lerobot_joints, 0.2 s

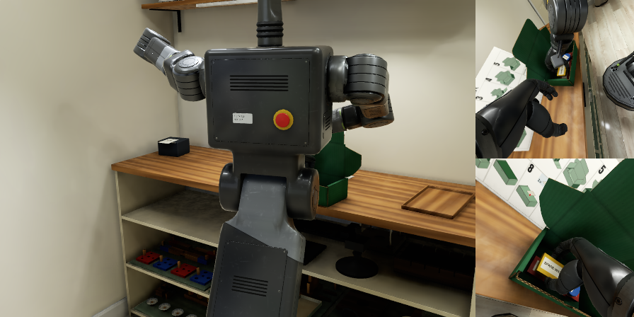R joints 70 4 -105 89 34 -91 117, 440 41 875, 2 -1 -100, 93 -36 3, 39, tips 15 19 124, 23 73 125, 6 73 126, -10 43 56, -22 42 51. L joints 117 51 -142 102 -47 36 123, 432 239 996, -3 10 -99, -26 96 10, 62, tips 15 -8 125, 24 -86 126, 6 -86 125, -10 -41 66, -21 -39 60. Torso joints 391. Base. Camera -1100 -349 1367, 90 37 -25, 37 -93 -3
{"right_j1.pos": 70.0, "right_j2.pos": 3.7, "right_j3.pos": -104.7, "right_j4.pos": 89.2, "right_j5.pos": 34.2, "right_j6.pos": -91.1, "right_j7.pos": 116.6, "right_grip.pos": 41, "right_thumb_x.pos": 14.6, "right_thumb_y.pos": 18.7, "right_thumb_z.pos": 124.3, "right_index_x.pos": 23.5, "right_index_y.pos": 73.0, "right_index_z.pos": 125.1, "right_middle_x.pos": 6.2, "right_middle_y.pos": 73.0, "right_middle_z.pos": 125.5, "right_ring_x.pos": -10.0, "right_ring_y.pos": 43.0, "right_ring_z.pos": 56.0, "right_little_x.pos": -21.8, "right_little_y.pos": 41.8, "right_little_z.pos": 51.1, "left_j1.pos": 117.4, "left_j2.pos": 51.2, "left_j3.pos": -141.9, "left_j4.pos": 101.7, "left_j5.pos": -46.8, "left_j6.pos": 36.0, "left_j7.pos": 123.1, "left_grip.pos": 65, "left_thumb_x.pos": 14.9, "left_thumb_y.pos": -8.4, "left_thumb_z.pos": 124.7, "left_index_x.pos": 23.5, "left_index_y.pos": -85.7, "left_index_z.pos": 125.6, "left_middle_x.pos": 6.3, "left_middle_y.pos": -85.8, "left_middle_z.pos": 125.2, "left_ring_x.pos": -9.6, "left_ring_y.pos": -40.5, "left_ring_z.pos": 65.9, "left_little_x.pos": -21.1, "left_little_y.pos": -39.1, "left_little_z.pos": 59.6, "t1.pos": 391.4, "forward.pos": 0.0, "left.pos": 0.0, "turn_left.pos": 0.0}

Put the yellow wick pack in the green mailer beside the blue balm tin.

{"right_j1.pos": 69.1, "right_j2.pos": 3.6, "right_j3.pos": -105.8, "right_j4.pos": 87.2, "right_j5.pos": 34.7, "right_j6.pos": -88.2, "right_j7.pos": 116.7, "right_grip.pos": 25, "right_thumb_x.pos": 15.5, "right_thumb_y.pos": 37.7, "right_thumb_z.pos": 120.4, "right_index_x.pos": 22.6, "right_index_y.pos": 62.8, "right_index_z.pos": 123.3, "right_middle_x.pos": 6.4, "right_middle_y.pos": 63.7, "right_middle_z.pos": 122.1, "right_ring_x.pos": -10.1, "right_ring_y.pos": 43.2, "right_ring_z.pos": 55.8, "right_little_x.pos": -21.2, "right_little_y.pos": 40.9, "right_little_z.pos": 51.8, "left_j1.pos": 117.5, "left_j2.pos": 51.3, "left_j3.pos": -142.0, "left_j4.pos": 101.8, "left_j5.pos": -46.9, "left_j6.pos": 36.0, "left_j7.pos": 123.0, "left_grip.pos": 65, "left_thumb_x.pos": 14.9, "left_thumb_y.pos": -8.1, "left_thumb_z.pos": 124.7, "left_index_x.pos": 24.0, "left_index_y.pos": -85.1, "left_index_z.pos": 125.8, "left_middle_x.pos": 6.3, "left_middle_y.pos": -86.0, "left_middle_z.pos": 125.2, "left_ring_x.pos": -9.6, "left_ring_y.pos": -40.5, "left_ring_z.pos": 66.0, "left_little_x.pos": -20.6, "left_little_y.pos": -39.1, "left_little_z.pos": 58.9, "t1.pos": 391.6, "forward.pos": 0.1, "left.pos": 0.1, "turn_left.pos": 0.0}
